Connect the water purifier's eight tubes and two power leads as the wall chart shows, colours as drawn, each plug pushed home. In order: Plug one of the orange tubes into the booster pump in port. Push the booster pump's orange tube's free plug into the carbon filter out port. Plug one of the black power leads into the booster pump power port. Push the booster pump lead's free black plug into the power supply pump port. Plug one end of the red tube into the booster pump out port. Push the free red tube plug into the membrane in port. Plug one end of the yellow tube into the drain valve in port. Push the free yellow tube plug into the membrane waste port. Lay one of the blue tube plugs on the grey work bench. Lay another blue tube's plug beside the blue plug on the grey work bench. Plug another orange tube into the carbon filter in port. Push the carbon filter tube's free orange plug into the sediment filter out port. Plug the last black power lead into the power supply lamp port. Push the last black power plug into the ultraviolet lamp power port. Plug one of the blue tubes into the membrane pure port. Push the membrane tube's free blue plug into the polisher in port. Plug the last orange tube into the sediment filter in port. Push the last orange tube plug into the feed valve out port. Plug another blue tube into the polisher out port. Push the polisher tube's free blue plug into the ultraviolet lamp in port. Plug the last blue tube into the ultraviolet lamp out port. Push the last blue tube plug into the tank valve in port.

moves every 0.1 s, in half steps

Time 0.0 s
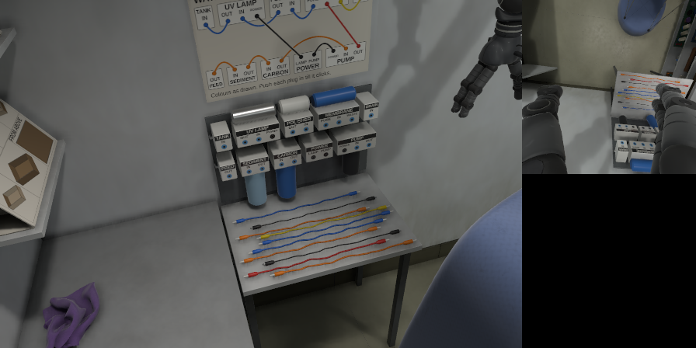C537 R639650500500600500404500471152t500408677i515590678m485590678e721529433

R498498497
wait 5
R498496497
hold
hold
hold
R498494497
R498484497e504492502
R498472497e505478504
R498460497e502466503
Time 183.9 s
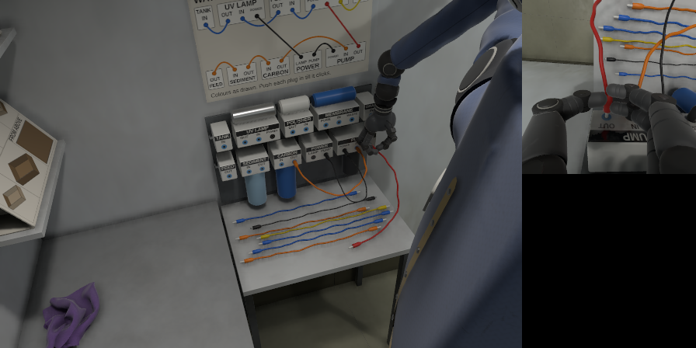C537 R587740580493599509403495475001t500485659i515505662m485512661e656576526

Rt500513492i500489492m500488493
Rt500513493i500489493m500489494
hold
Rt500512493i500490493
Ri500489493
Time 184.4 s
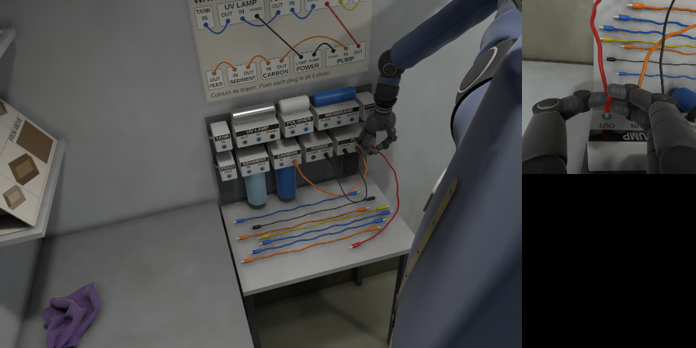C537 R587740580493599509403496475001t500485659i515505662m485512661e656576526

hold
hold
hold
hold
hold
hold
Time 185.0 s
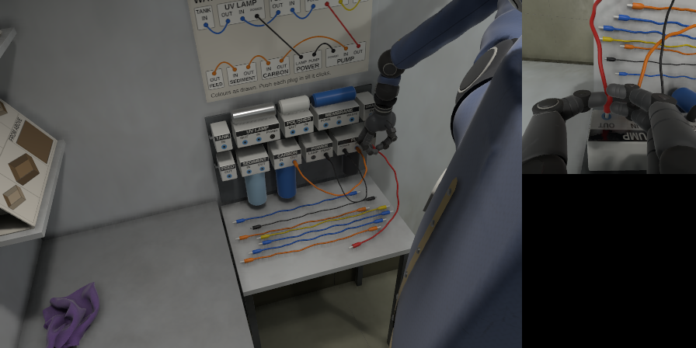C537 R587740580493599509403496475001t500485659i515505662m485512661e656576526

hold
hold
Rt500514491i500487491m500487493
Rt500513493i500489492m500488494
Rt500514491i500487491m500487493
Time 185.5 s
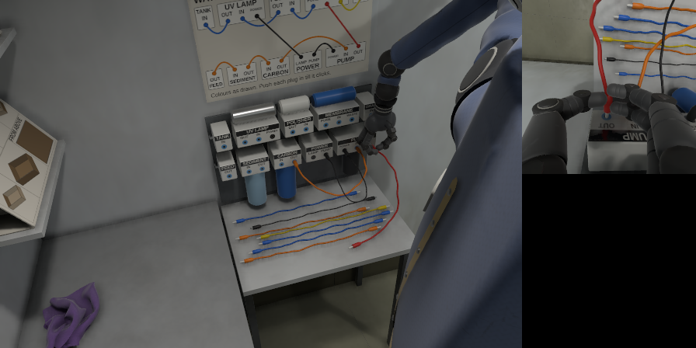C537 R587740580493599509403496475001t500486659i515505662m485512661e656576526

Rt500512493i500489493m500489494
hold
hold
hold
hold
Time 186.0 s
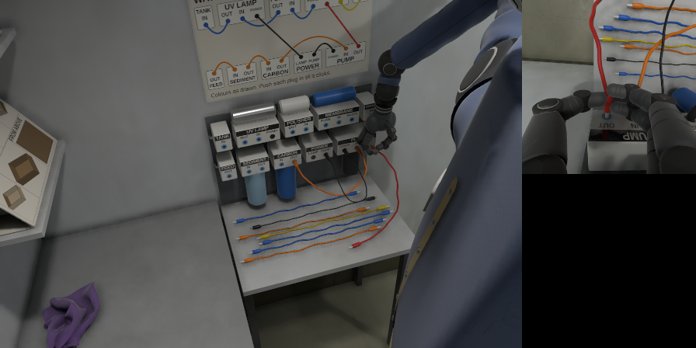C537 R587740580493599509403496475001t500485659i515505662m485512661e656576526

hold
Ri500489492
Rt500510494i500491494m500490495
Rt500508496i500492495m500492496
R501498497
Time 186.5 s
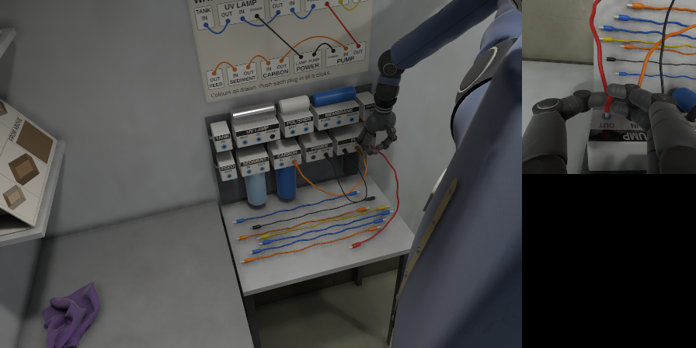C537 R587740580493599509403496475001t500485659i515506662m485512661e656576526

R500502500
R498504501499500503500
R498504501
R499502503
R501500502
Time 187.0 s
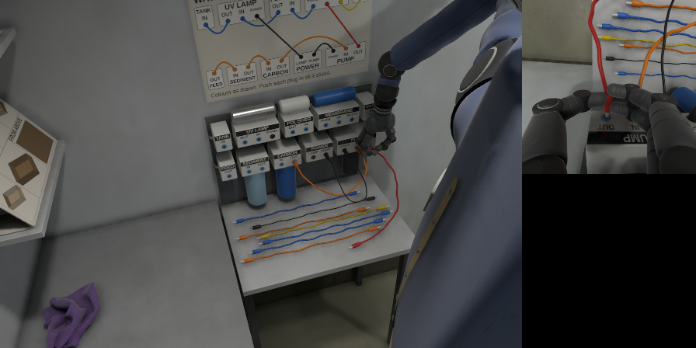C537 R586741581492599509403494475001t500485659i515506662m485513662e655577526

R501500502
R501500502
R499500503
R499500503t500510494i500491493m500491495
R499500503t500509495i500491494
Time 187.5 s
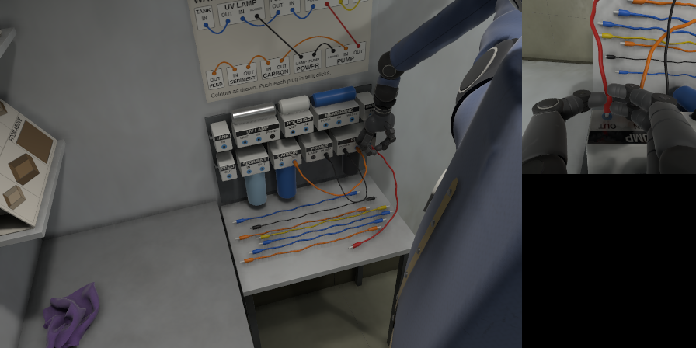C537 R586742582492599509403494475001t500485659i515506663m485512661e655578526

R499498503t500511494i500490493m500490495
R498496504t500512493i500488492m500489494
R497496507t500514492i500487491m500488494
R496498509t500515491i500486490m500487493
R497498511t500516490i500485490m500486492
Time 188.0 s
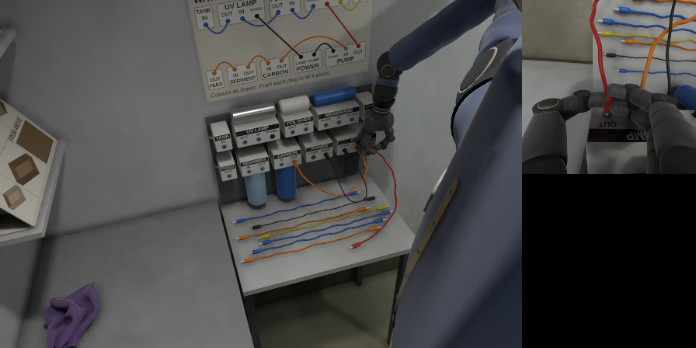C537 R586742584492599509403494475001t500485659i515506662m485512661e654579527

R496496512
R497496514500502500500
R496498517
R496498517
R501498497
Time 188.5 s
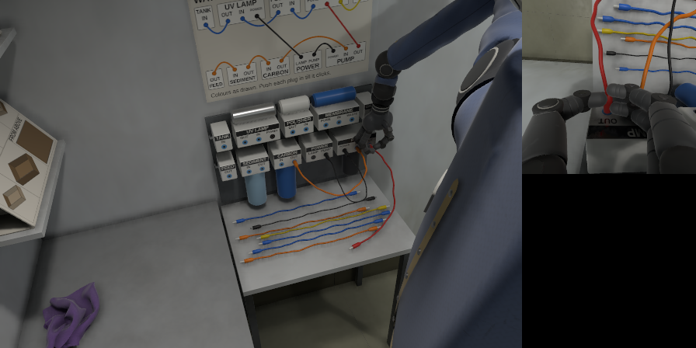C537 R586742585492599508403494476001t500486659i515505662m485512661e654580527

hold
hold
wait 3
R501496497500500500500
hold
hold
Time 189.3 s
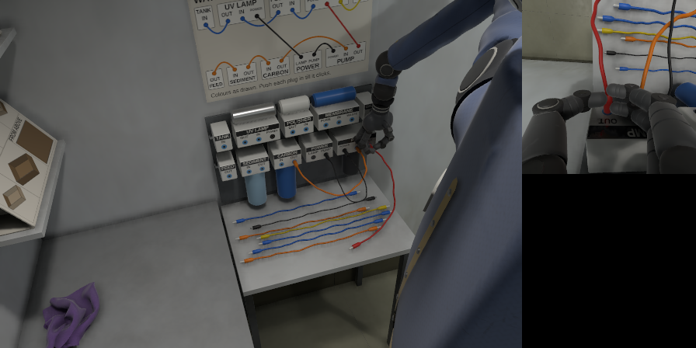C537 R586742585492599509403494476001t500486659i515505662m485512661e654580527

hold
hold
R501496497
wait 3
Ri500487490
Rt500509494i500495494m500492495
Rt500500498i500508498m500501498
Rt500494500i500513498m500506499
Rt500493500i500512498m500507499
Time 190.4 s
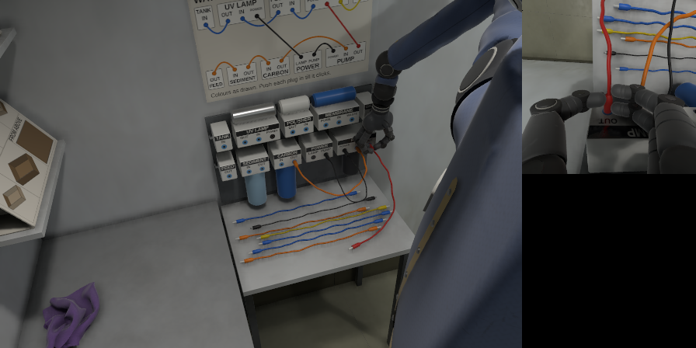C537 R586742585492599509403494476009t500483658i515514660m485515660e654579527

Rt500494501m500507500
Rt500498500i500503500m500503500
hold
R501490494m500500501
R503472486
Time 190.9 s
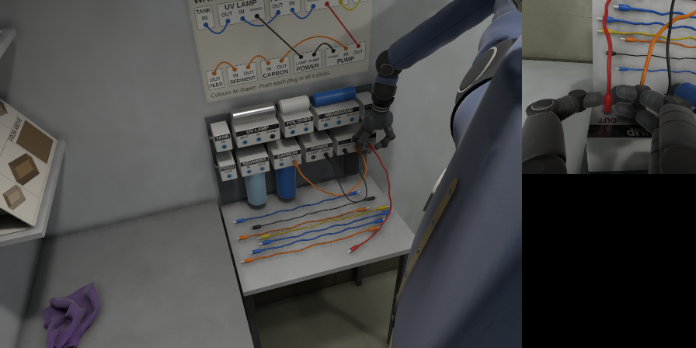C537 R586741585492599509403494476018t500479659i515519660m485520660e654579527

R497460469500496500500
R480474437499484498500
R463496410500470496500
R449510395500456493500
R440514389499444494500
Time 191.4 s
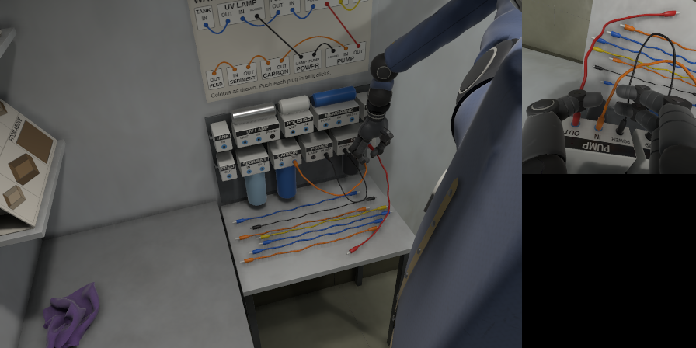C537 R577738564494600507413498451018t500479659i515519660m485519660e655576526

R444514387497436492500
R446514383497432492500
R456518384497430492500
R464522386497430495500
R481528387497430495500
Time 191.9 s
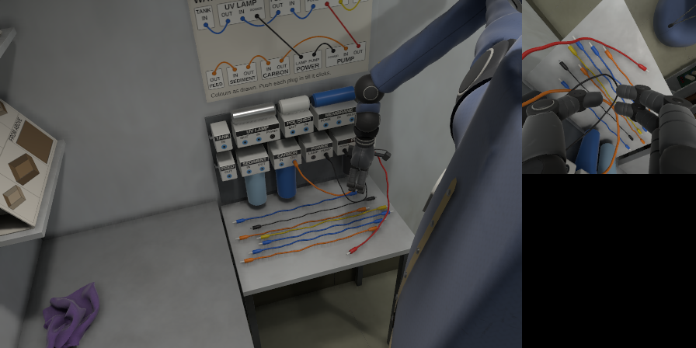C537 R564744533497600502461501408018t500479659i515519660m485519660e650585529

R501534388495430496500
R522544392495430496500
R534554399495430496500
R535568408493432497500
R516574431494438499500
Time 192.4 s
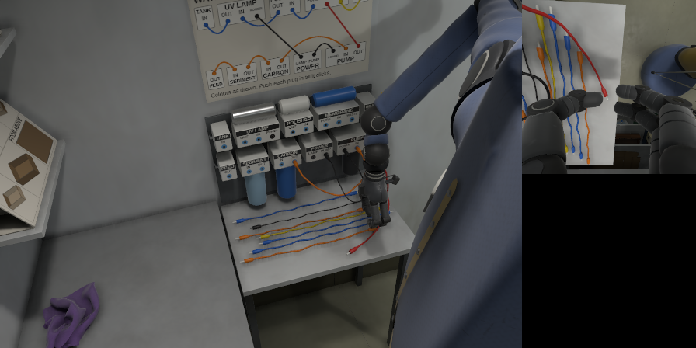C537 R571760506501600497526497404018t500479659i515519660m485519660e646596531

R475566483494450499500
R442554524496462498500
R437548532497472499500
R454542524500484500500e464554503
R475536513
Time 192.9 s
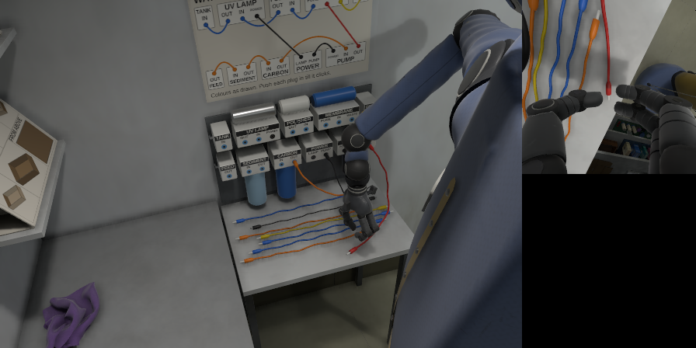C537 R559774510503600494552494415018t500479659i515519660m485519660e637616532

R489528505501498502500
R497514499
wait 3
R501498497
hold
hold
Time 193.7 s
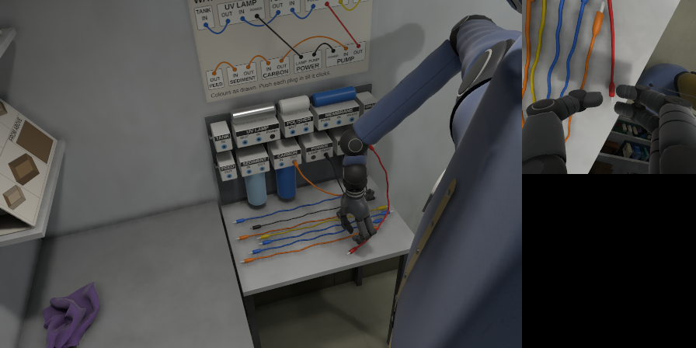C537 R557778511502600495552494415018t500479659i515519660m485519660e635619532

hold
R501512494502498499500
R504534488502494499500
R505550485502492499500
R505554485500490500500
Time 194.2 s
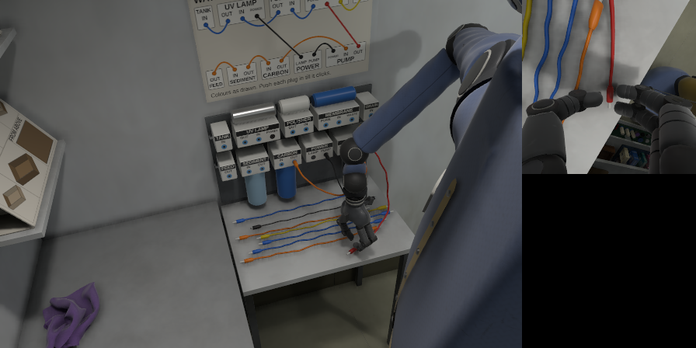C537 R558787509503600495556494418018t500479659i515519660m485519660e633625532

R507544489
R504530491501498502500
R502516496
R501508497
R501504497
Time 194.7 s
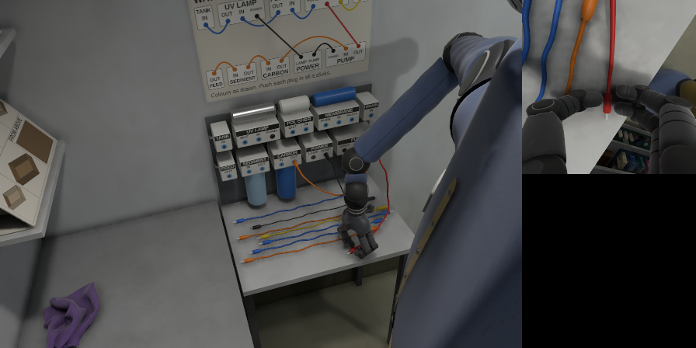C537 R558794508503600496558495419018t500479659i515519660m485519660e632630530

R501502497t500502500i500499500m500498500
Rt500505500i500495500m500495500
hold
Rt500504500i500495500m500495499
R501500497t500498500i500495500m500499499
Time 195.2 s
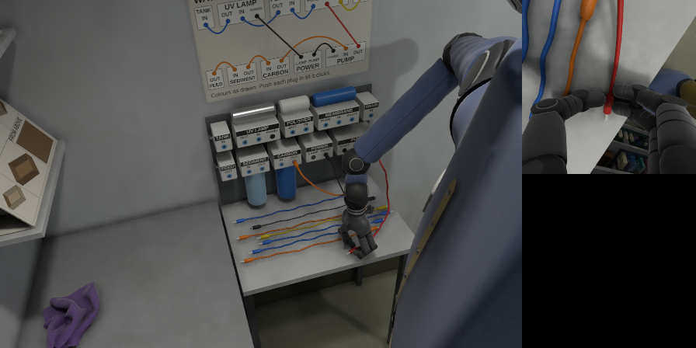C537 R558794508503600496558495419008t500484658i515514660m485515660e631630530

Ri500495500
R501500497i500495500
R502502499i500495500
Ri500495500
Ri500495500
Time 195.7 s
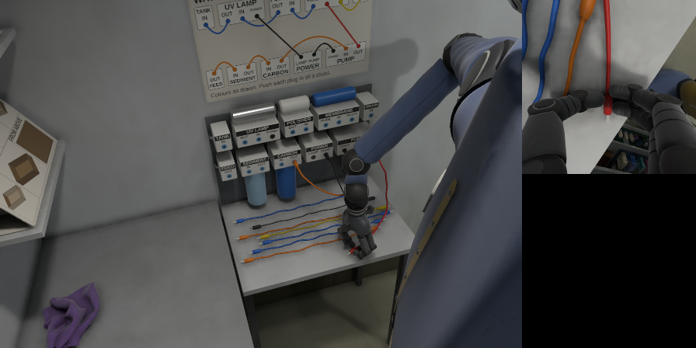C537 R559795508503600496558495419008t500482657i515509660m485515660e631631530

Ri500495500
R500502500i500495500
Rt500503499i500497498m500497499
Rt500509497i500494496m500493497
Rt500514493i500490493m500489494
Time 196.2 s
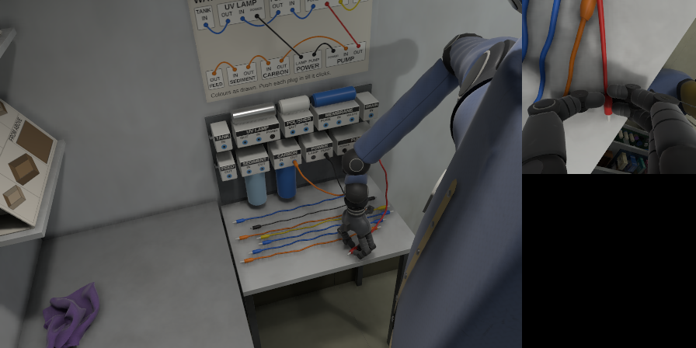C537 R558795508503600496558495419006t500482657i515506660m485515660e631631530

R501502497t500514493i500489493m500488494
Rt500513493
Ri500489494
hold
hold
R499480498502502499500
